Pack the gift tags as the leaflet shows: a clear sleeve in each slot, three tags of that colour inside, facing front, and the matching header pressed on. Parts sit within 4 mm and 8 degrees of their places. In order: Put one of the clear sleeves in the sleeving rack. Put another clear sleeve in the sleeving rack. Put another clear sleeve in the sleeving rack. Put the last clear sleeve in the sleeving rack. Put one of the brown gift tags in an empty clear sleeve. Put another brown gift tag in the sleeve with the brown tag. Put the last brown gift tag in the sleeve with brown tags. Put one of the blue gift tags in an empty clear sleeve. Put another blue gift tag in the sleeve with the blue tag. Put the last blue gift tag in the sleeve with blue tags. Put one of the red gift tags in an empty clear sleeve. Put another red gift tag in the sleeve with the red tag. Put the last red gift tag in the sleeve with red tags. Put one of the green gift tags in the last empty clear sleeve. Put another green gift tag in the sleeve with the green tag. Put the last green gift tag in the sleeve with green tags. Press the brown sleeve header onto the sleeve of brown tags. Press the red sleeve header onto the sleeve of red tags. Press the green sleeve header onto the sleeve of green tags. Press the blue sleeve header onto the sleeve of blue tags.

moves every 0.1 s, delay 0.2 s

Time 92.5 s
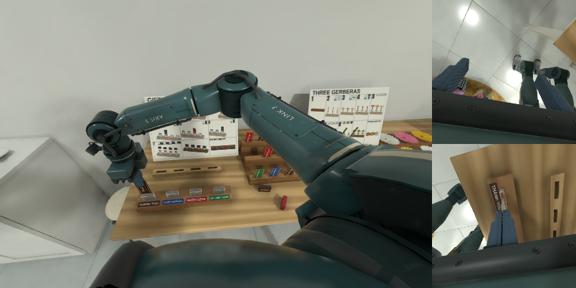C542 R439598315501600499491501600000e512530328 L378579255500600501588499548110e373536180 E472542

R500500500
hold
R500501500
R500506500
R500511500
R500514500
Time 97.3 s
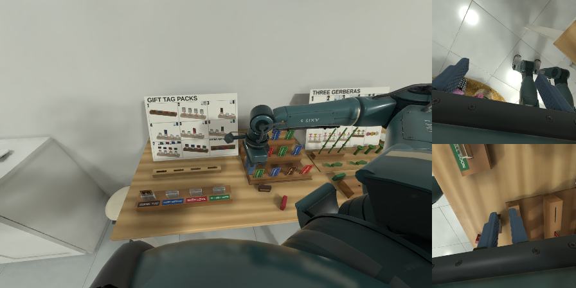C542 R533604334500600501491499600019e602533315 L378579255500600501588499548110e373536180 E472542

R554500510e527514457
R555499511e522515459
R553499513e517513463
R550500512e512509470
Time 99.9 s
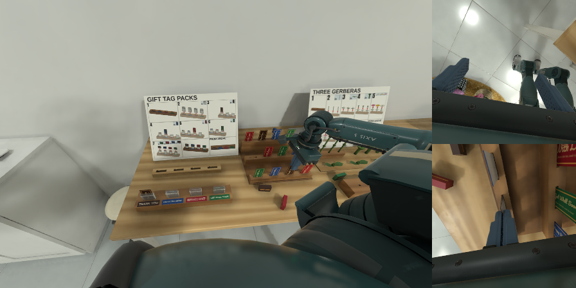C542 R578612342501600502491498600001e622542282 L378578255500600501588499548110e373536181 E472542

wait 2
R500494500
R500489500
R500486500
R499485500
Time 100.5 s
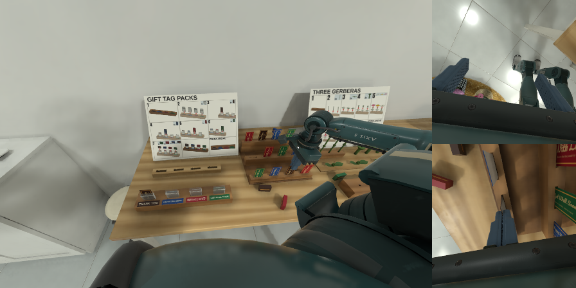C542 R578611342501600502491498600000e622542282 L378578255500600501588499548110e373536181 E472542

R495480501
R491474500
R489470499
R490470499e499503504
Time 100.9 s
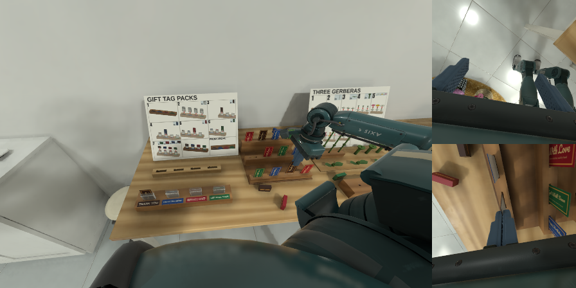C542 R577604342501600502491498600000e622542281 L378578255500600501588499548110e373536181 E472542

R491471499
R488473498
R472483495
R455493492
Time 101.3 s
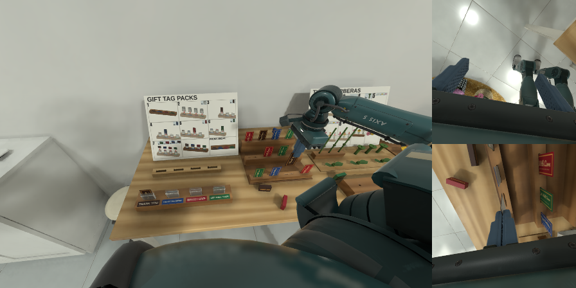C542 R573591342501600502491498600000e621542283 L378578255500600501588499548110e373536181 E472542

R446500490
R445501489
R444501487
R444501487e471482541
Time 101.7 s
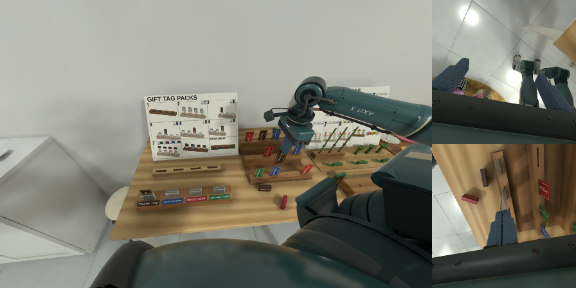C542 R560587339501600502491498600000e617538294 L378578255500600501588499548110e373536181 E472542

R444500487499500501500e464481542
R444500488e461482540
R444500489e454484539
R445500489e451485535
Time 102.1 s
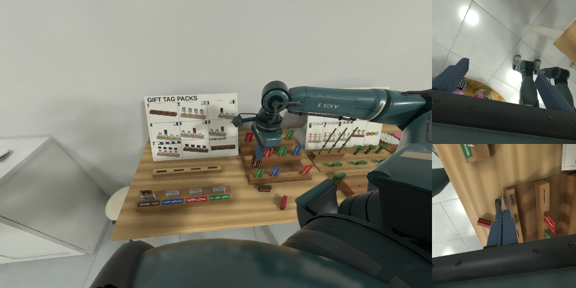C542 R533588333502600501491499600000e605531312 L378579255500600501588500548110e373536181 E472542

R445500489
R445501490
R445500489
R447501488499500500500
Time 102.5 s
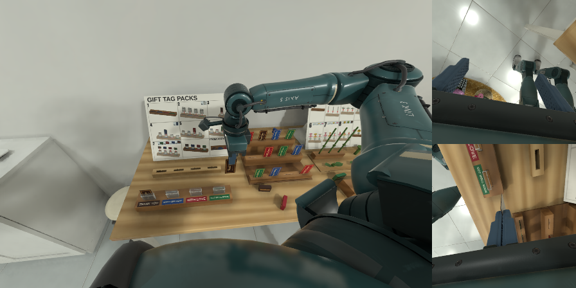C542 R510588329502600501491499600000e584525327 L378578255500600501588500548110e373536181 E472542

R446500488e443493512
R445500489
R444500490
R444501490
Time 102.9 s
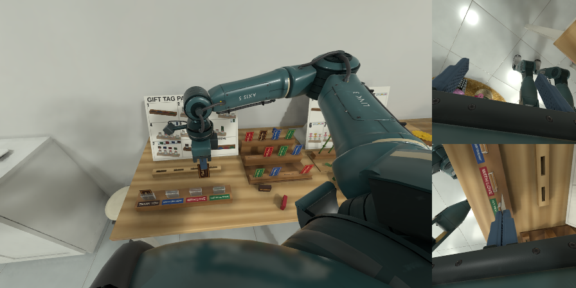C542 R487588324502600500491501600000e560522335 L378578255500600501588500548110e373536181 E472542

R446501490500500501500
R448501489
R447499489
R449499490
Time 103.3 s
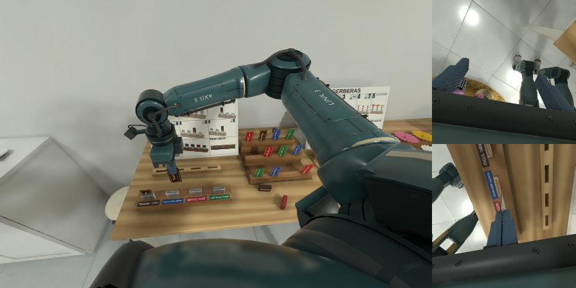C542 R464588319502600500491501600000e536522335 L378578255500600501588500548110e373536181 E472542

R463501493
R478504497500500501500
R488506499
R490506499
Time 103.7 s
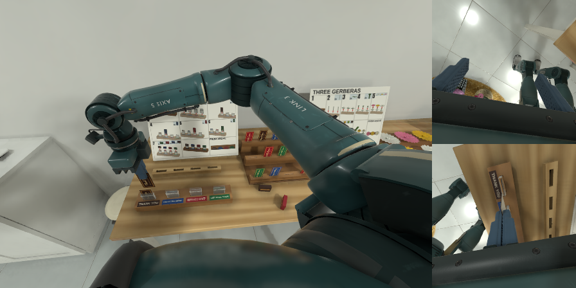C542 R444588315502600499491501600000e516524329 L378578255500600501588499548110e373536181 E472542

R494504499
R498501500
R500500501
hold
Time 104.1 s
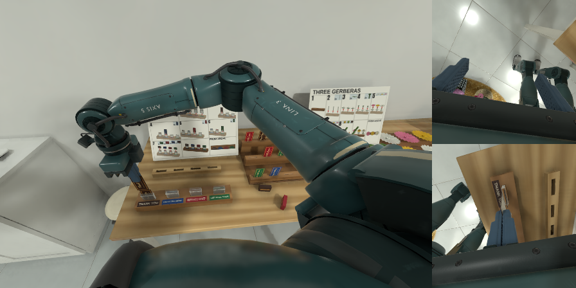C542 R439590314501600499491501600000e512526328 L378578255500600501588499548110e373536181 E472542

hold
R500501501
R501502502
R501505502e500499500
R500508501
R500509500
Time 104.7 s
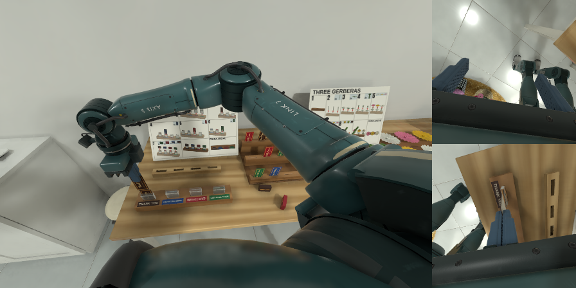C542 R439591315501600499491501600000e512526328 L378578255500600501588499548110e373536181 E472542

R500508500
R500505500
hold
hold
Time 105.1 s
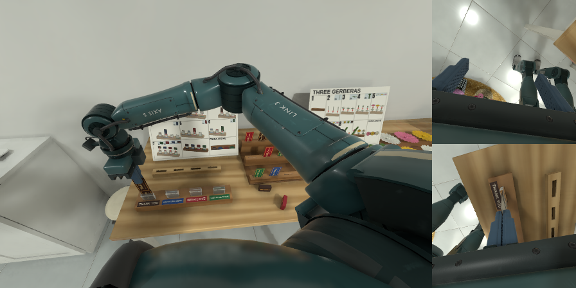C542 R439594315501600499491501600000e512527328 L378578255500600501588499548110e373536181 E472542

hold
R500500499
R500501498
R500503498
R500504499
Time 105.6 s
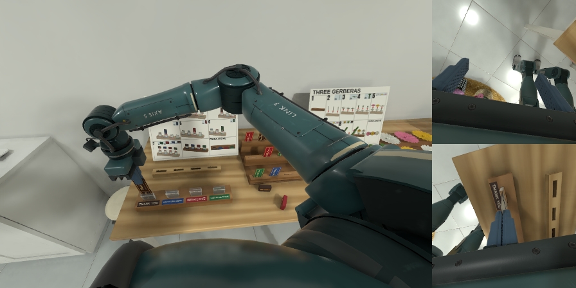C542 R439595315501600499491501600000e512527328 L378578255500600501588499548110e373536181 E472542

R500505500
R500504501
R500504501
R500503500
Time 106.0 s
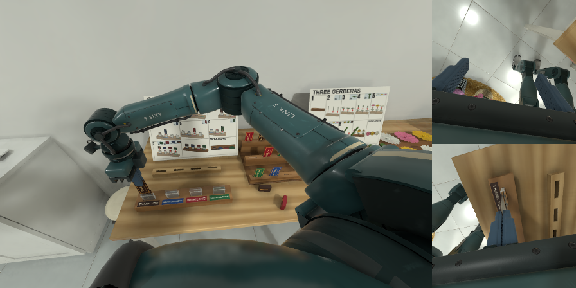C542 R439596314501600499491501600000e512528328 L378578255500600501588499548110e373536181 E472542

R500502500
hold
hold
R500505500
R500509500
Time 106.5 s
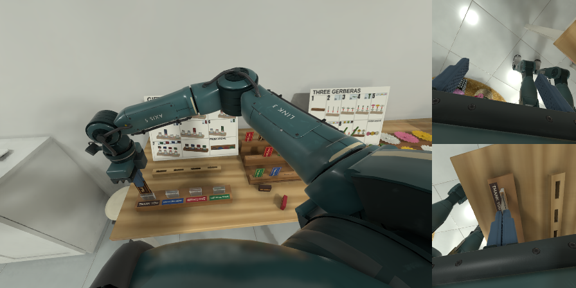C542 R439597315501600499491501600000e512529328 L378578255500600501588499548110e373536181 E472542

R500511500
R500511500
R500511500
R500510500
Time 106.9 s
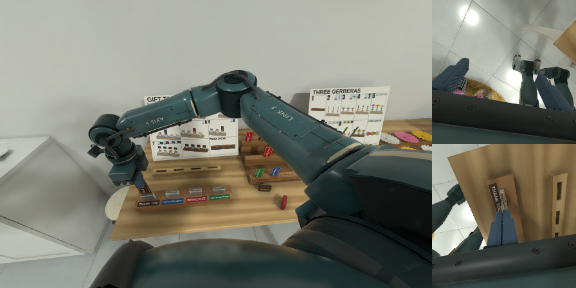C542 R439600315501600499491501600000e511530328 L378578255500600501588499548110e373536181 E472542

R500511500
R500510500
R500506500
hold
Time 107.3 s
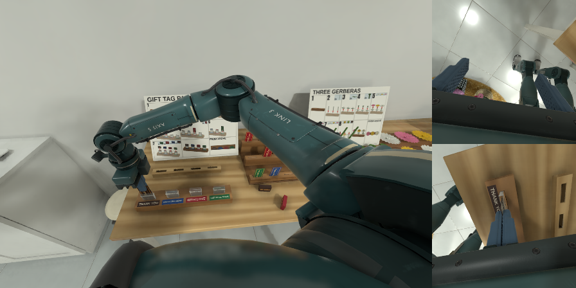C542 R439605315501600499491501600000e511533328 L378578255500600501588499548110e373536181 E472542

hold
R501500500500500500515
hold
hold
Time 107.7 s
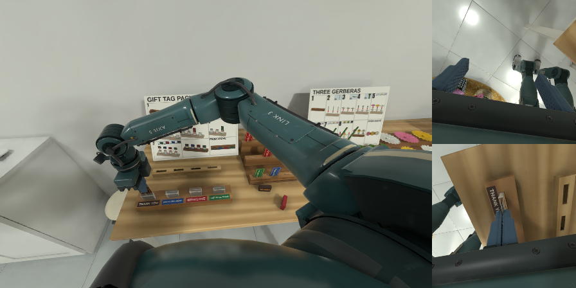C542 R439607315501600499491501600000e511534328 L378578255500600501588499548110e373536181 E472542

hold
hold
hold
R499493500
